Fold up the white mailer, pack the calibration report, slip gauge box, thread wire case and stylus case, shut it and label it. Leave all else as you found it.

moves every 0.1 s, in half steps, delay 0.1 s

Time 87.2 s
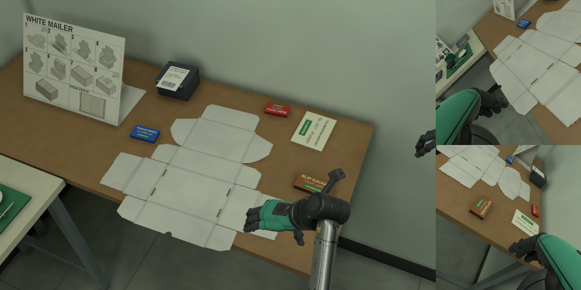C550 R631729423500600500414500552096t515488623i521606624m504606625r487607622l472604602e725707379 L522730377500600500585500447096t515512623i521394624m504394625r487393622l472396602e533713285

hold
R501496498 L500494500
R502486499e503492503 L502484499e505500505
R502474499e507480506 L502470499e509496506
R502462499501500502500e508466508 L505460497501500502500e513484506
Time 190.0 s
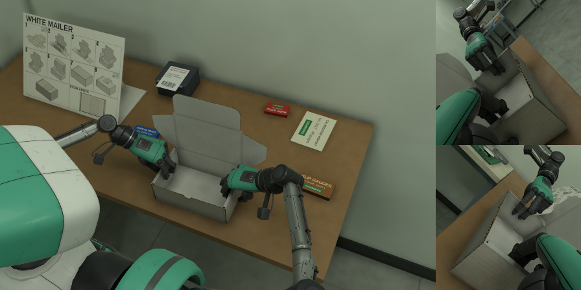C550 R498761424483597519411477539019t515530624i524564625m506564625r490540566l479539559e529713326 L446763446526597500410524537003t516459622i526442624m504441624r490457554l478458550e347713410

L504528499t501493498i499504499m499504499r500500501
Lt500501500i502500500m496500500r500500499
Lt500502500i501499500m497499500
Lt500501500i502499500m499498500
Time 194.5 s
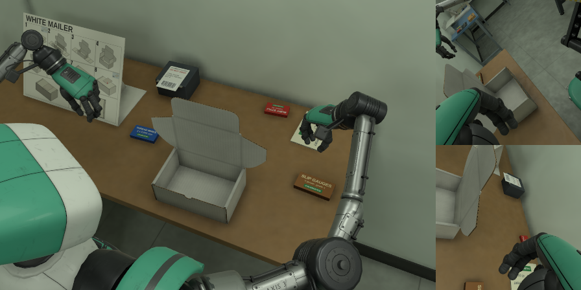C550 R549713429500600500444500583022t515528624i524565625m506565625r490540566l479539559e539686335 L402706455500600500412500547022t515471624i524435625m506435625r490459566l479460559e329685413

hold
Lt500502501i500497501m500499501
Lt499511502i500487503m500492502r500501505l500501501
Lt500525502i499473502m500478503r499497529l501503516
Lt500533499i498470499m499472502r496470552l499489540
Lt501529497i497475496m498471499r497444547l494454545
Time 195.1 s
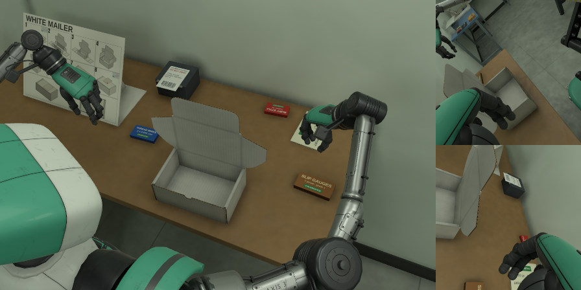C550 R549713429500600500444500583022t515528624i524565625m506565625r490540566l479539559e539686335 L402706455500600500412500547058t515490627i523413629m506419628r490460587l480464571e329685413

Li498486496m498480497r498447524l492434523
Lt500507498m499489497r501468503l495453502
Lr501483498l499478493
Lr500490498l500493496
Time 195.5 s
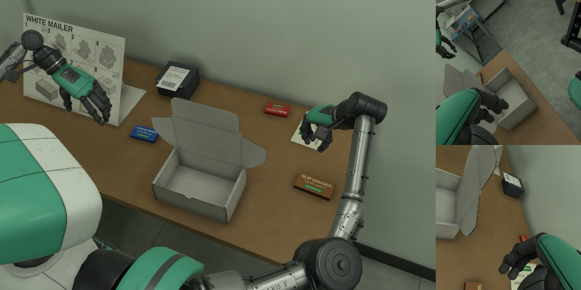C550 R549713429500600500444500583022t515528624i524565625m506565625r490540566l479539559e539686335 L402706455500600500412500547096t515512623i521397625m504395625r487401623l472401605e329685413

Lr500494499l500496498
Rt500499501i500503501m500501501 Ll500499500
Rt500489502i500514503m500508502r499500504l500499501
Rt500475502i499528502m500521503r499503528l501497516 Ll500499500
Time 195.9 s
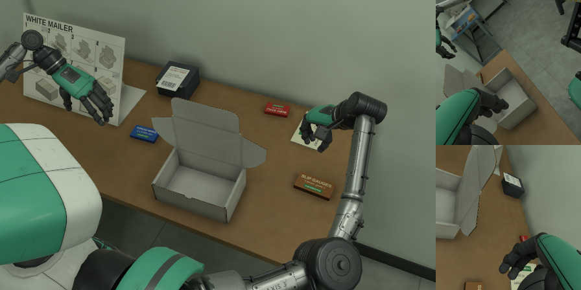C550 R549713429500600500444500583025t515527625i524567626m506566626r490540566l479539559e539686335 L402706455500600500412500547096t515512623i521397625m504394625r487393622l472396602e329685413

Rt500466499i497530499m499528502r496531552l499511540
Rt500471497i497525496m498528499r497562547l493545545
Rm498520497r497561523l492565523
Rr501534503l495546503
